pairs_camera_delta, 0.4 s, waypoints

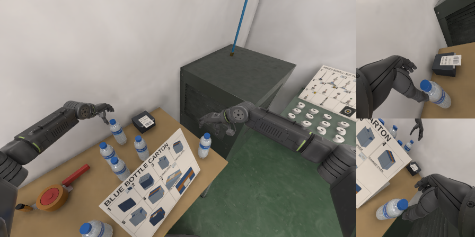R 145 53 686, -3 62 78, -85 -43 31, 68, tips 13 -1 104, 18 80 105, 3 79 105, -10 80 102, -23 79 90. L -365 -11 762, 11 58 81, -3 82 -58, 68, tips 13 2 105, 18 -80 105, 3 -79 105, -10 -80 102, -23 -81 90. Base. Head 1 47. Camera 795, 0 -68 -73

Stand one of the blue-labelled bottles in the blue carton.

R: position x=+0 y=+9 z=+8 rotation rx=+0.2 ry=+0.1 rz=+0.1 thumb thumb_x=+0 thumb_y=+0 thumb_z=+0 index index_x=+0 index_y=+0 index_z=+0 middle middle_x=+0 middle_y=-1 middle_z=+0 ring ring_x=+0 ring_y=+0 ring_z=+0 little little_x=-1 little_y=+2 little_z=-1 | L: position x=+0 y=+1 z=-1 rotation rx=+0.0 ry=+0.0 rz=+0.0 grip=-1 thumb thumb_x=+0 thumb_y=+0 thumb_z=+0 index index_x=+0 index_y=+0 index_z=+0 middle middle_x=+0 middle_y=+0 middle_z=+0 ring ring_x=+0 ring_y=+0 ring_z=+0 little little_x=+0 little_y=+0 little_z=+1 | base forward=+0 left=+0 turn_left=+0.0 | head pan=-0.1 tilt=+0.0
